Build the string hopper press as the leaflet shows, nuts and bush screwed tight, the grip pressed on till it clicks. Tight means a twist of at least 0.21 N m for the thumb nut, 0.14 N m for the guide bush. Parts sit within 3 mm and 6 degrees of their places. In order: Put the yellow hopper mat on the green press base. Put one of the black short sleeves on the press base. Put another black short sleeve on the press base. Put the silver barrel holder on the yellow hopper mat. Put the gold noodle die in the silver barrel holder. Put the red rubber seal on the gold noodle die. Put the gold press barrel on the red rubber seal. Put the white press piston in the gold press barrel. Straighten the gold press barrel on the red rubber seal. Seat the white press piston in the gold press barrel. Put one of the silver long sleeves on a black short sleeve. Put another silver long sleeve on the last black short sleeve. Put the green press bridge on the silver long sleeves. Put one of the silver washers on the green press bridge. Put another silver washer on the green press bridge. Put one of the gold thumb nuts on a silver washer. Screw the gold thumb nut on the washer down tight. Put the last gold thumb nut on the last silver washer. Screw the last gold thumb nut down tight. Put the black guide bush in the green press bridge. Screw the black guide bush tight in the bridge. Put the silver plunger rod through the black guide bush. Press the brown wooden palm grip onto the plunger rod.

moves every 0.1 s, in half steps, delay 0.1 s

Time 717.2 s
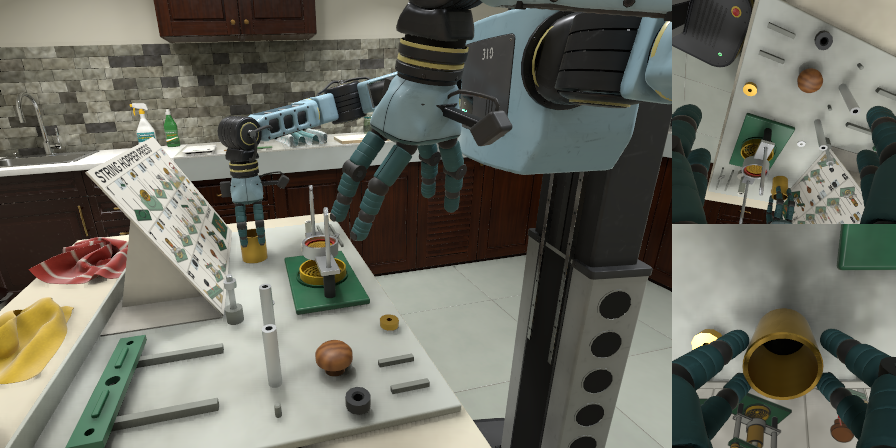C520 R450576451502600501521501402048t518469631i519533631m481532631r481468631e507511503 L518531351484596522418499443112t518566631i519434631m481434631r481566631e587495298

Rt500500499i500495500m500495500r500501500
Rt500499500i500494500m500499500
Rt500508498i500489497m500489497r500511497
Rt500517496i500480494m500478494r500524494
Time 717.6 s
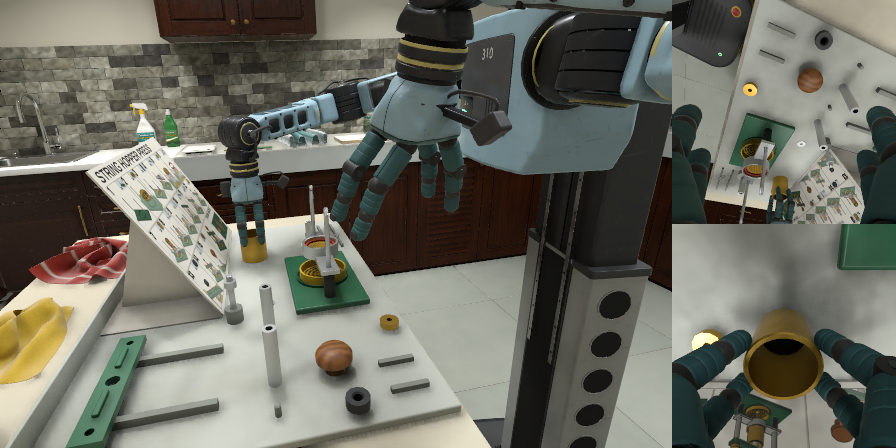C520 R450576451502600501521500402043t518469631i519529632m481530632r481469631e507511503 L518531351484596522418499443112t518566631i519434631m481434631r481566631e587495298

Rt500523493i500471489m500470489r500533488
Rr500531489
Rt500520494
Rt500519494
hold
R502496501
R502480501
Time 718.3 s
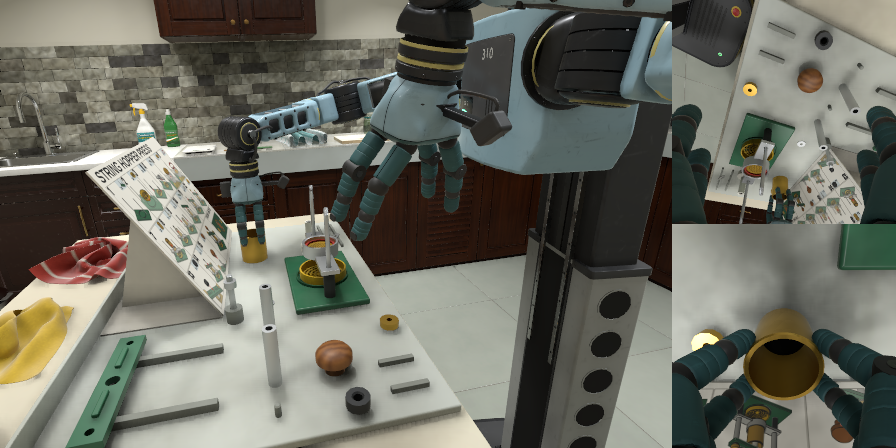C520 R450576451502600501521500402038t519473630i519527631m481528631r481472631e507511503 L518531351484596522418499443112t518566631i519434631m481434631r481566631e587495298

R503460503
R505430503
R507404502
R510390499
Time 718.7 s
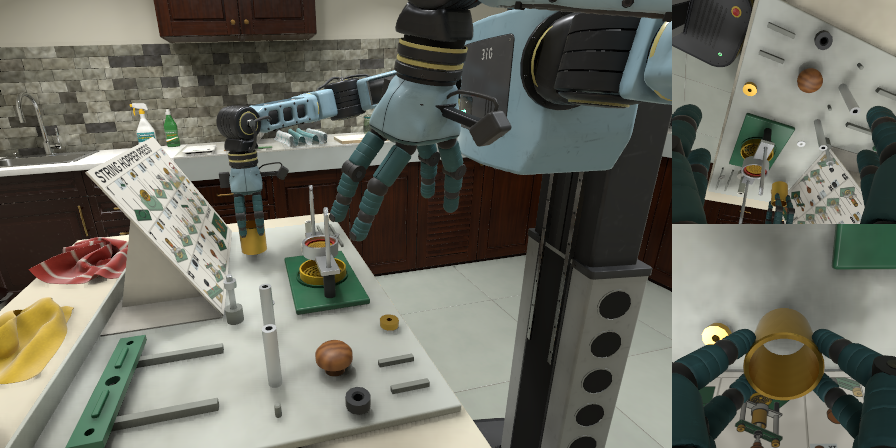C520 R451567451502600501521500402038t519473630i519527631m481528631r481472631e507507505 L518531351484596522418499443112t518566631i519434631m481434631r481566631e587495298

R513386496
R521390486
R528396475
R535402461
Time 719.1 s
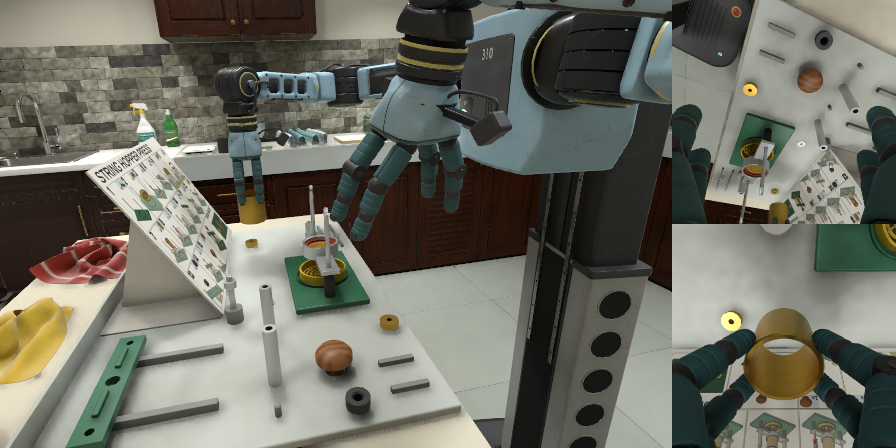C520 R453551450502600501521500402038t519473630i519527631m481528631r481472631e506502506 L518531351484596522418499443112t518566631i519434631m481434631r481566631e587495298

R541406453
R546408450
R550412449
R556424449e495456476
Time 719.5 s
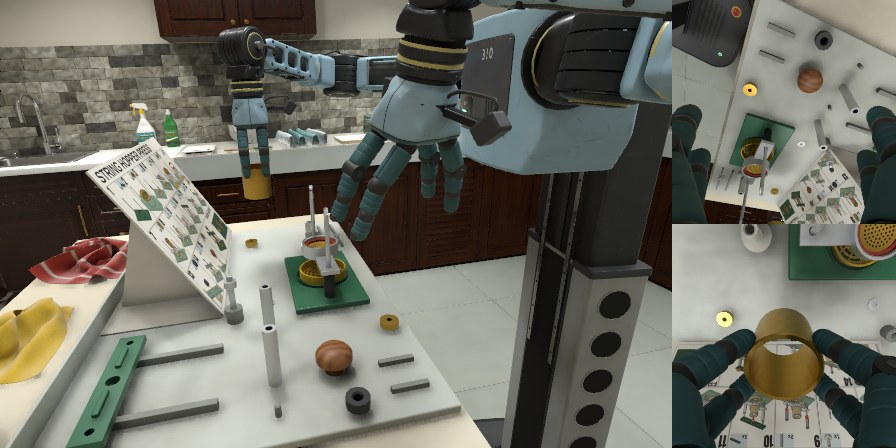C520 R459535442502600501521501402038t519473630i519527631m481528631r481472631e505495504 L518531351484596522418499443112t518566631i519434631m481434631r481566631e587495298

R564438449e499450482
R577464447
R586484445
R594496442t499518495i501471489m501470489r501529489e497480482
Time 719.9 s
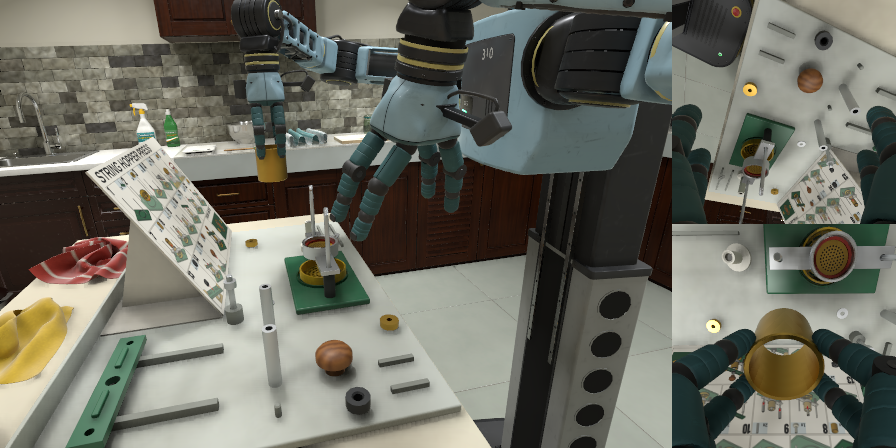C520 R470526433502600501521501402038t519473630i519527631m481528631r481472631e505488501 L518531351484596522418499443112t518566631i519434631m481434631r481566631e587495298

R596502442e498474480
R589514446
R577532455
R552558471
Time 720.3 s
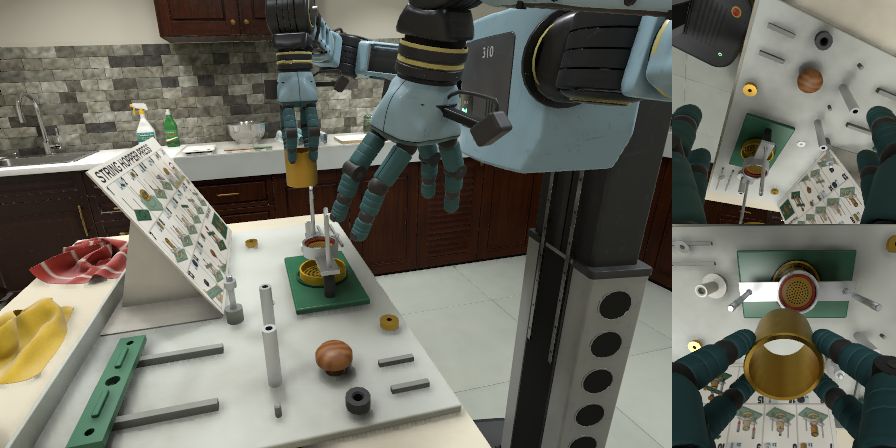C520 R485528423502600501521501402038t519473630i519527631m481528631r481472631e504485497 L518531351484596522418499443112t518566631i519434631m481434631r481566631e587495298

R528580488
R512586497
R504580501 L501498504
R504562501
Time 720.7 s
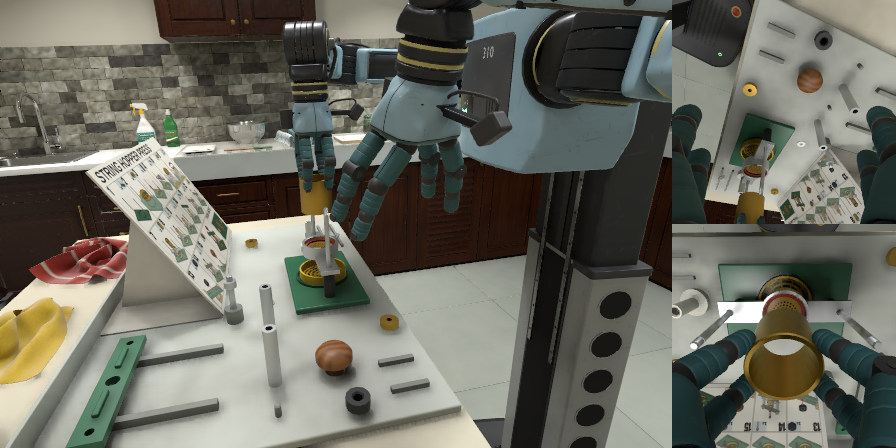C520 R489541420502600501521501402038t519473630i519527631m481528631r481472631e503489496 L518531351484596522418499443112t518566631i519434631m481434631r481566631e587495298

R504544501i501471489m501471489r501529489
R505524503i501471489m501471489r501529489
Ri501471489m501471489r501529489
Ri501471488m501471489r501529489
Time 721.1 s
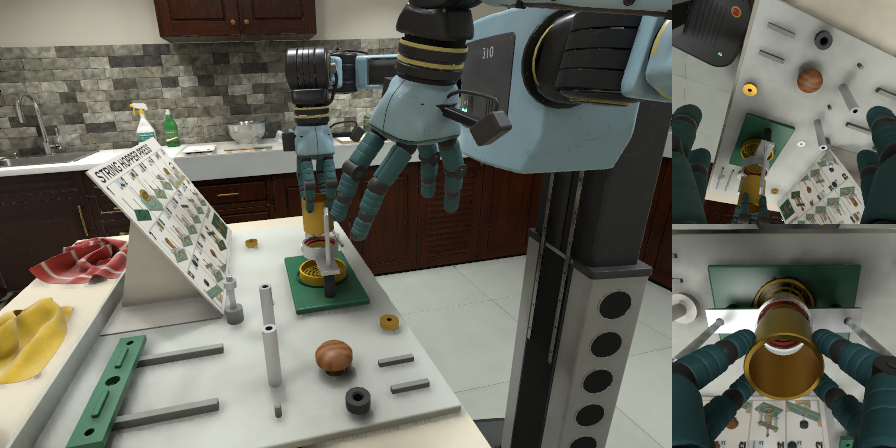C520 R490549420502600501521501402038t519473630i519527631m481528631r481472631e503494496 L518531351484596522418499443112t518566631i519434631m481434631r481566631e587495298

Ri501471488m501471489r501529489
Ri501471488m501471489r501529489
Ri501471489m501471489r501529489
R502500501i501471489m501471489r501529489
R502506501i501471489m501471489r501529489
R501512502i501471489m501471489r502529489
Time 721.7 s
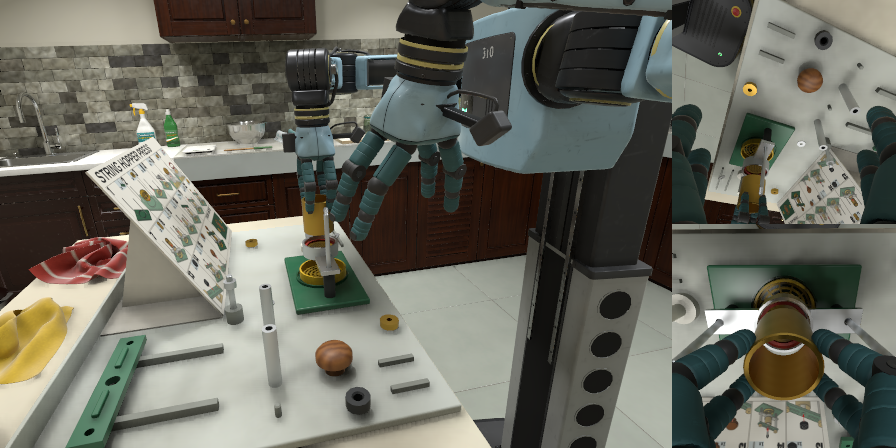C520 R490549420502600501521501402038t519473630i519527631m481528631r481472631e503494496 L518531351484596522418499443112t518566631i519434631m481434631r481566631e587495298

R501516502i502471489m502471489r502529489
R501516502i502471489m502471489r502529489
R502514501i502471489m502471489r502529489
Ri502471489m502471489r502529489
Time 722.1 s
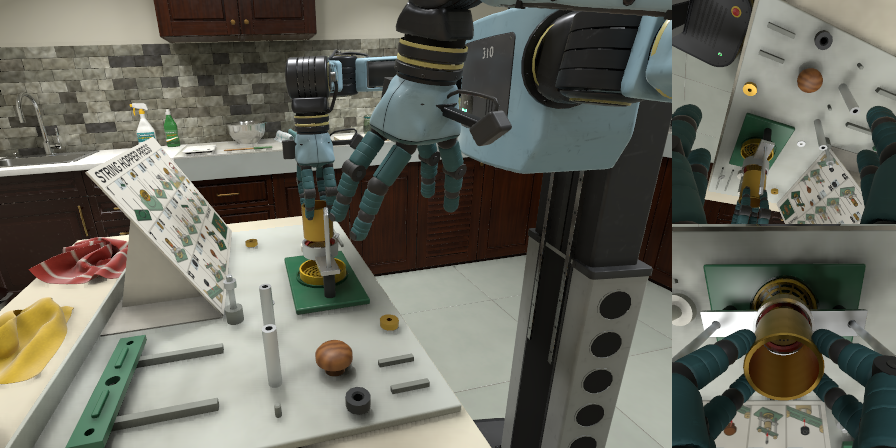C520 R490552420502600501521501402038t519473630i519527631m481528631r481472631e503495496 L518531351484596522418499443112t518566631i519434631m481434631r481566631e587495298

Ri502471489m502471489r502529489
R503498503i502471489m502471489r502529489
Ri502471489m502471489r502529489
Ri502471489m502471489r502529489
Ri502471489m502471489r502529489
Ri502471489m502471489r502529489
R502500501i502471489m502471489r502529489
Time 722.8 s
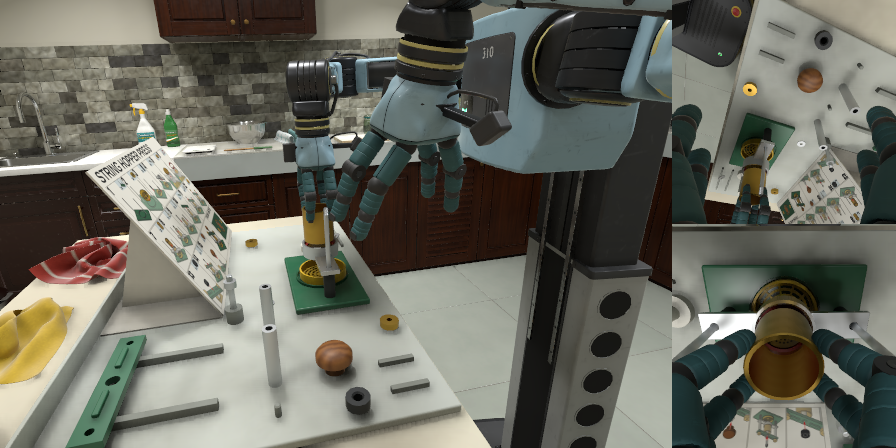C520 R490553420502600501521501402038t519473630i519527631m481528631r481472631e503496496 L518531351484596522418499443112t518566631i519434631m481434631r481566631e587495298

R502502501i502471488m502471489r502529489
R502504501i502471488m502471489r502529489
R502504501i502471488m502471489r502529489
R502504501i502471489m502471489r502529489
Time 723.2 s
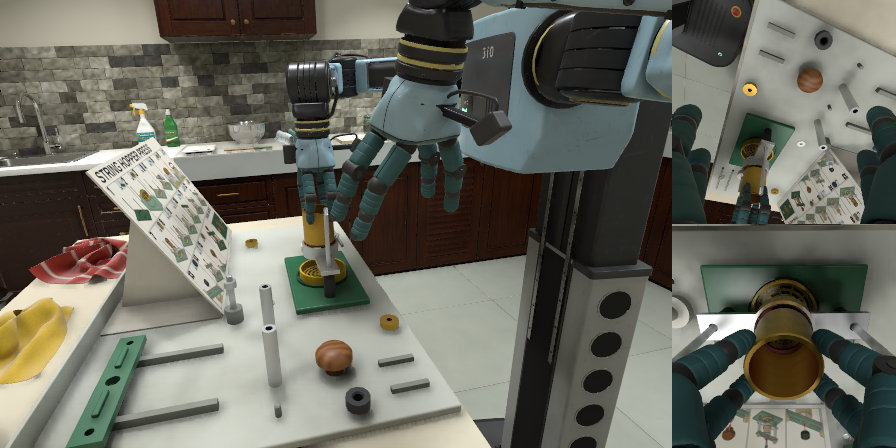C520 R490554420502600501521501402038t519473630i519527631m481528631r481472631e503496496 L518531351484596522418499443112t518566631i519434631m481434631r481566631e587495298

R502504501i502471488m502471489r502529489
R503504503i502471488m502471489r502529489
R503506503t499518495i502471488m502471489r502529489
R503506503i502471488m502471489r502529489
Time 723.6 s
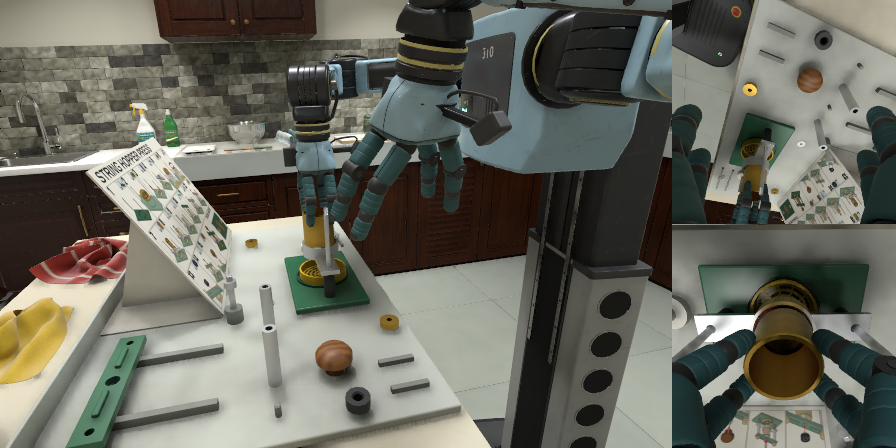C520 R490555420502600501521501402038t519473630i519527631m481528631r481472631e503497496 L518531351484596522418499443112t518566631i519434631m481434631r481566631e587495298

R503506503i502471488m502471489r502529489
R503504503i502471488m502471489r502529489
R502504501i502471488m502471489r502529489
R502506501i502471489m502471489r502530489
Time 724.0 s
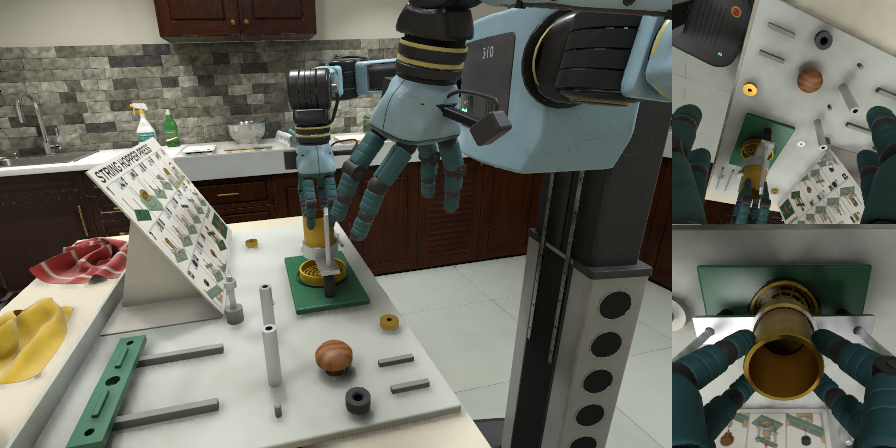C520 R490556420502600501521500402038t519473630i519527631m481528631r481472631e503497496 L518531351484596522418499443112t518566631i519434631m481434631r481566631e587495298

R502498501i502471489m502471489r502529489
Ri502471489m502471489r502529489
Ri502471488m502471489r502529489
Ri502471488m502471489r502529489
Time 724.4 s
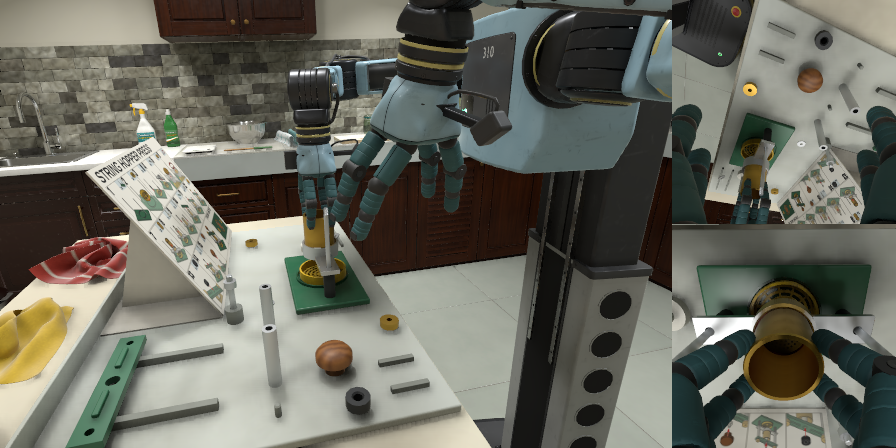C520 R490556420502600501521501402038t519473630i519527631m481527631r481472631e503497496 L518531351484596522418499443112t518566631i519434631m481434631r481566631e587495298

R503498503i502471488m502471489r502530489
Ri502471489m502471489r502530489
Rt499517496i502473490m502472490r502528490
Rt499508498i501486496m501486496r501514496
Rt500499500i500501500m500501500r500499500
Rt500498500i500502500m500502500r500498500
Rt500496500i500504500m500504500r500496500
R502500501t500491500i500510500m500509500r500491500
Rt500490500i500511500m500510500r500490500
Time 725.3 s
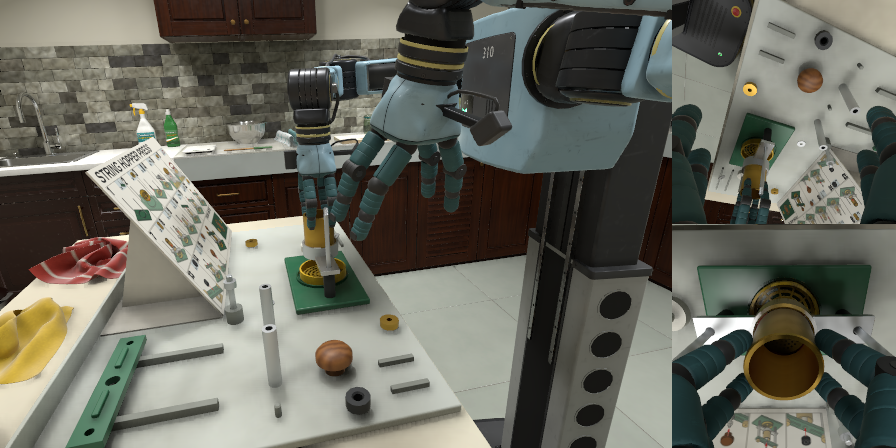C520 R490556420502600501521501402045t519469631i519530631m481531631r481468631e503497496 L518531351484596522418499443112t518566631i519434631m481434631r481566631e587495298

Rt500494500i500507500m500507500r500494500
Ri500502500m500502500r500498500
hold
hold
R503480503
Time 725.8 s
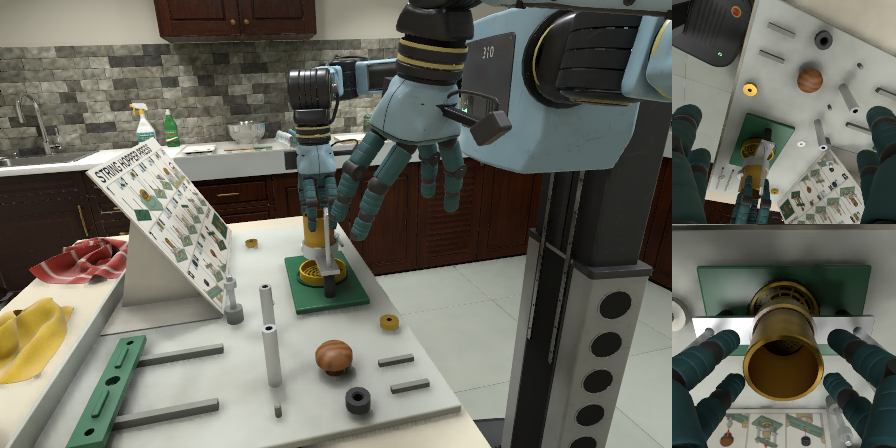C520 R490556420502600501521501402061t519462631i519538631m481538631r481461631e503497496 L518531351484596522418499443112t518566631i519434631m481434631r481566631e587495297

R503460503
R504430501
R502412501t500501500i500499500m500499500r500501500
R498406509t500506500i500491499m500491499r500509499
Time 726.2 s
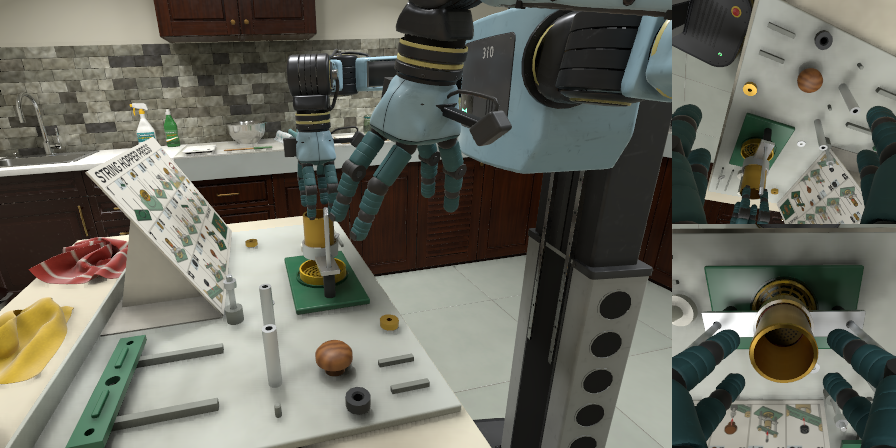C520 R490547420502600501521500402060t519462631i519538631m481538631r481461631e503493496 L518531351484596522418499443112t518566631i519434631m481434631r481566631e587495298

R494414523t500505500i500495500m500495500r500505500
R484438548t500503500i500496500m500496500r500504500
R477464575t500509499i500488498m500488498r500512498
R470484594t500503500i500496500m500496500r500504500
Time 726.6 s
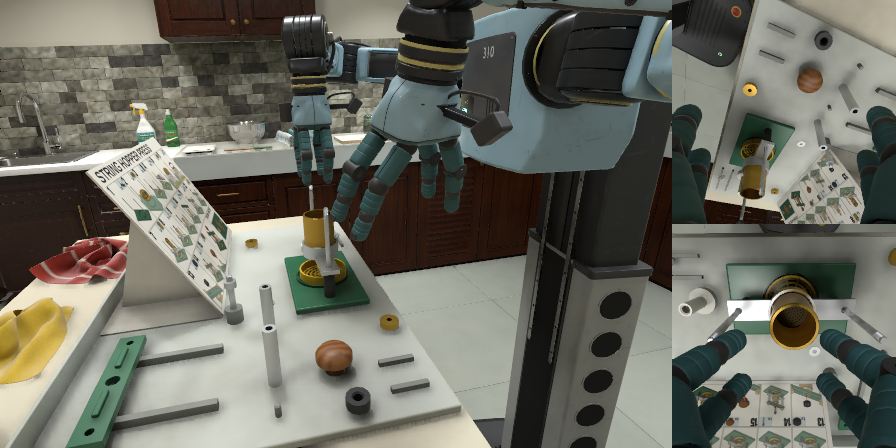C520 R488536425502600501522500402050t519466631i519533631m481533631r481467631e504489499 L518531351484596522418499443112t518566631i519434631m481434631r481566631e587495297

R467494605t500509499i500487498m500487498r500513498
R467500605t500501501i500499501m500499501r500501501
R467500605t500507499i500490498m500491498r500509498
R469502604t500499501i500502501m500502501r500498501
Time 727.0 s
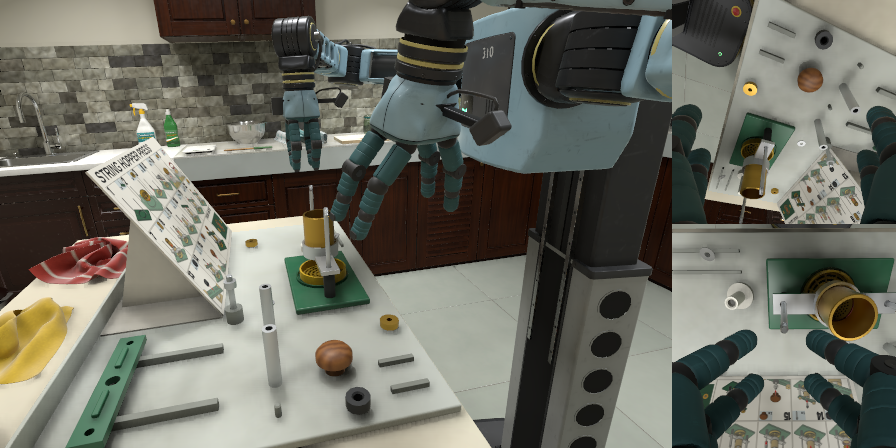C520 R483535441502600500521500402034t519474631i519523630m481524630r481476630e508489512 L518531351484596522418499443112t518566631i519434631m481434631r481566631e587495298

R471506602t500500501i500503501m500503501
R478524583
R485546558r500497501
R494574531
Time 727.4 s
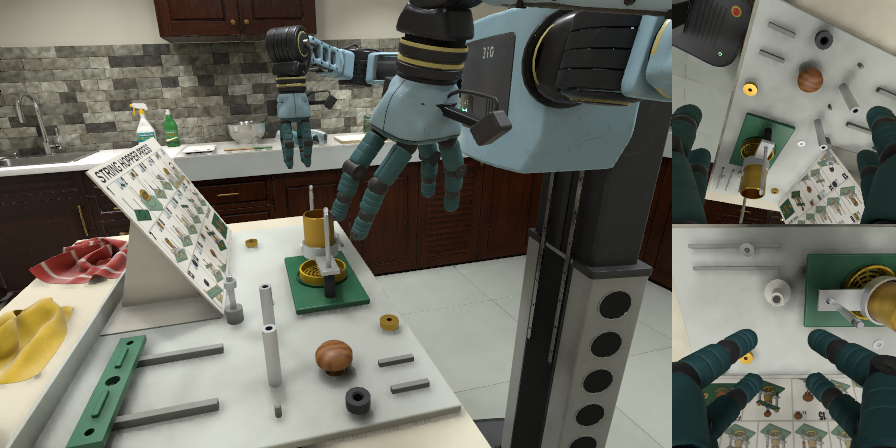C520 R478537457502600500521500402035t519474631i519525631m481525631r481475631e515491523 L518531351484596522418499443112t518566631i519434631m481434631r481566631e587495298

R499592511
R501594498
R502584493
R503564495
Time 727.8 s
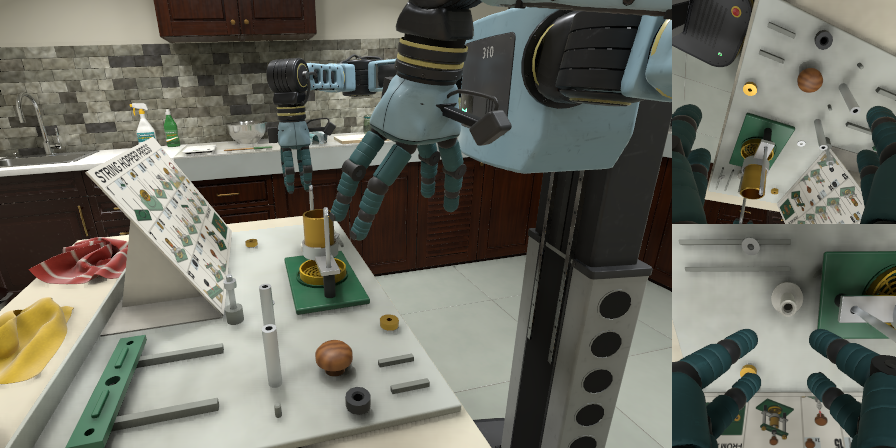C520 R477552459503600501521500402035t519474631i519525631m481526631r481474631e516496525 L518531351484596522418499443112t518566631i519434631m481434631r481566631e587495298

R505546496
R504526499
R504512499
hold
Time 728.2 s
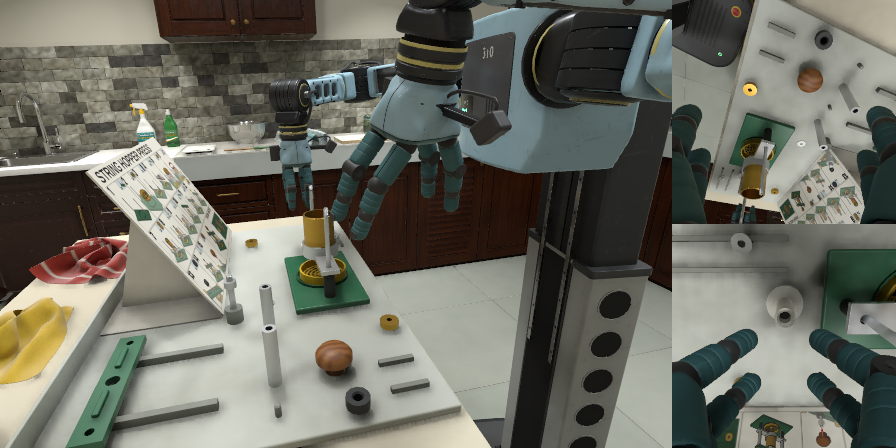C520 R477559458502600501521501402035t519474631i519525631m481526631r481474631e516500525 L518531351484596522418499443112t518566631i519434631m481434631r481566631e587495298

hold
hold
R502508501e500496500
R502520501
R502536501
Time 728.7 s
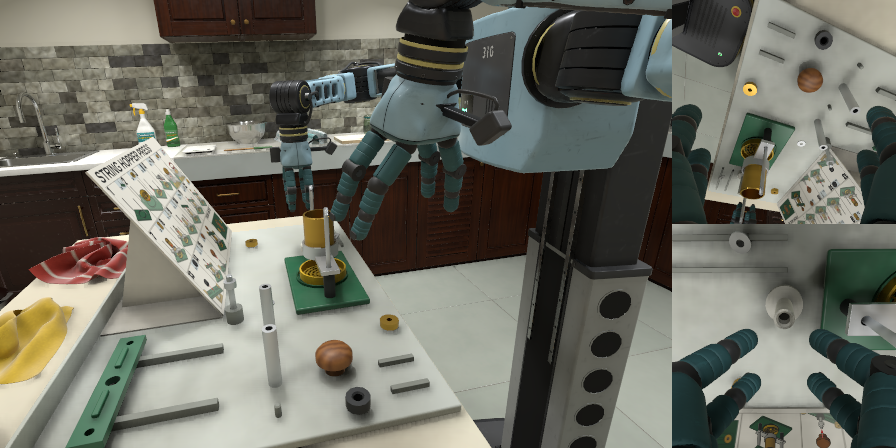C520 R477560458502600501521501402035t519474631i519525631m481526631r481474631e516500525 L518531351484596522418499443112t518566631i519434631m481434631r481566631e587494298

R504546501
R502546501
R502542501
R502532501
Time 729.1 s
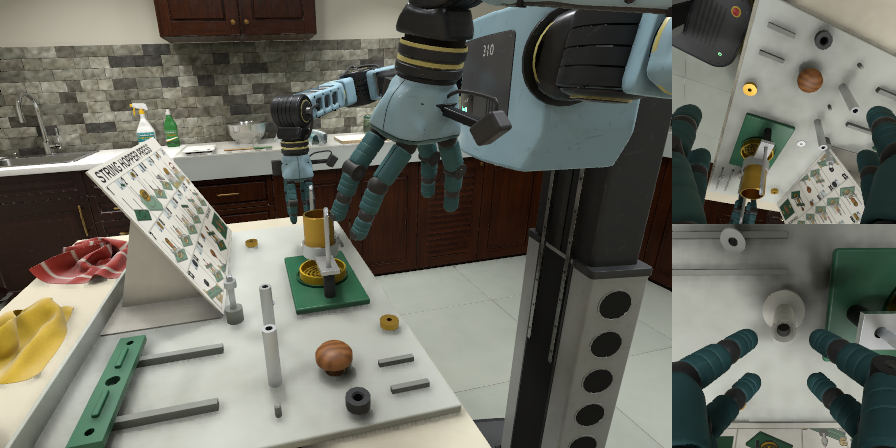C520 R477569458503600501521501402035t519474631i519525631m481526631r481474631e516503524 L518531351484596522418499443112t518566631i519434631m481434631r481566631e587494298

R502524499
hold
hold
hold
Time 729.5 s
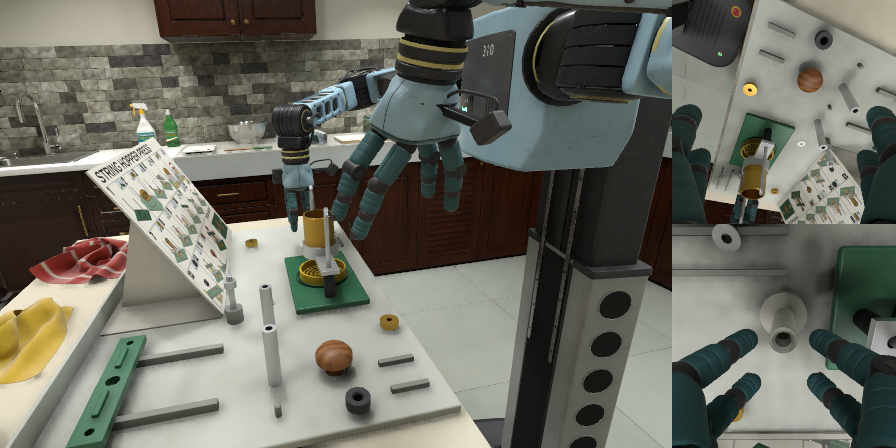C520 R477572458502600501521501402035t519474631i519525631m481526631r481474631e516504524 L518531351484596522418499443112t518566631i519434631m481434631r481566631e587494298

R502500501
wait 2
R502502501
R502504501t500506500i500495500m500495500r500505500
hold
Rt500506500i500495500r500505500
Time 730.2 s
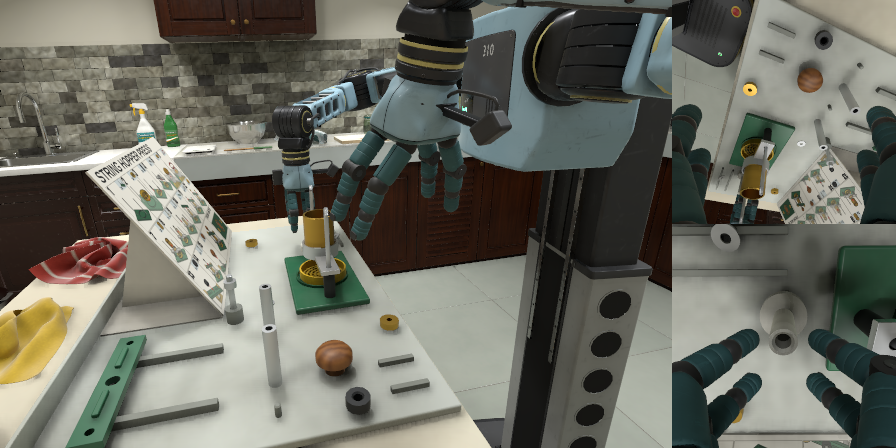C520 R477572458502600501521501402028t519478632i519523631m481523631r481477631e516504524 L518531351484596522418499443112t518566631i519434631m481434631r481566631e587494298

Rt500506500i500495500m500495500r500505500
Rt500506500i500495500m500495500r500505500
Rt500506499i500495500r500505500
Rt500506499i500495500m500495500r500505500
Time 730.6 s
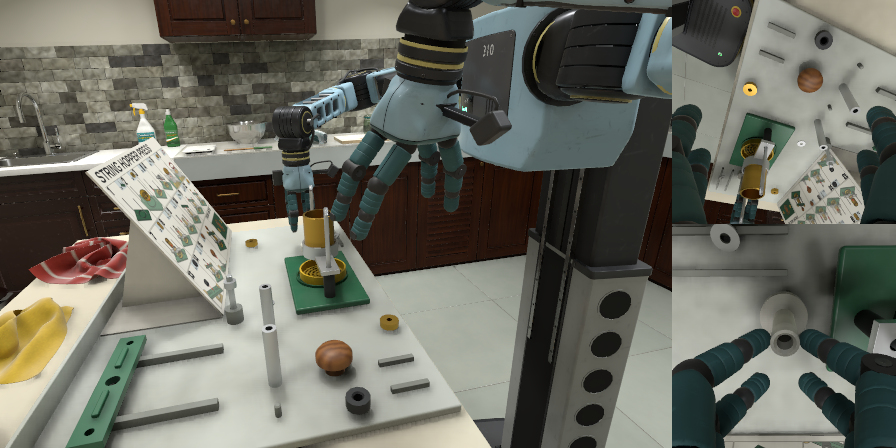C520 R477572458502600501521501402018t519484632i519518631m481518631r481482631e516504524 L518531351484596522418499443112t518566631i519434631m481434631r481566631e587494298

Rt500501500i500500499m500495500r500505500
Rr500505500
Ri500500499m500495500r500505500
Rm500495500r500505500
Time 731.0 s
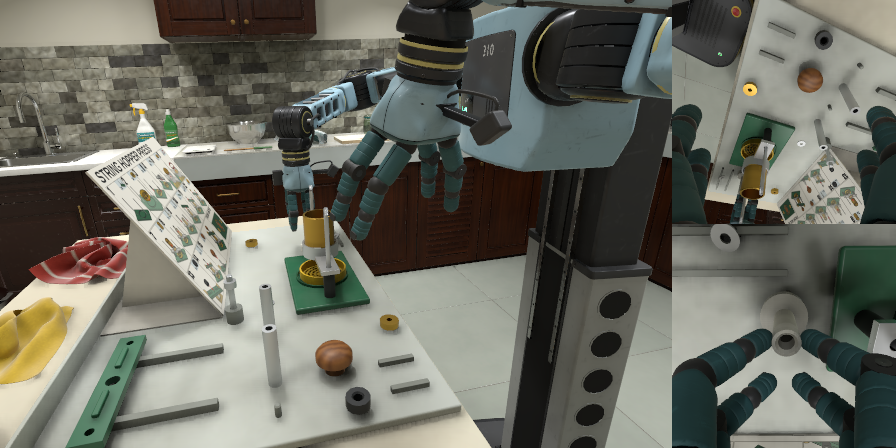C520 R477572458502600501521501402018t519485632i519519631m481513631r481487631e516504524 L518531351484596522418499443112t518566631i519434631m481434631r481566631e587494298

Ri500500501r500505500
Rm500495500r500505500
Rm500495500r500505500
Ri500500499
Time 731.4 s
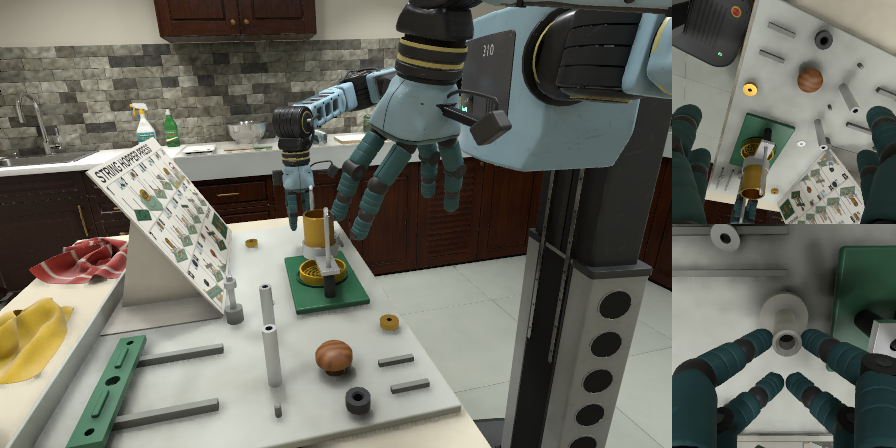C520 R477572458502600501521501402018t519485632i519520632m481508631r481493631e516504524 L518531351484596522418499443112t518566631i519434631m481434631r481566631e587494298

Rt500505498i500494498m500497498r500504498
Rt500509497i500487496m500491495r500510495
Rt500512495i500482493m500486492r500515491
Ri500482493m500486492
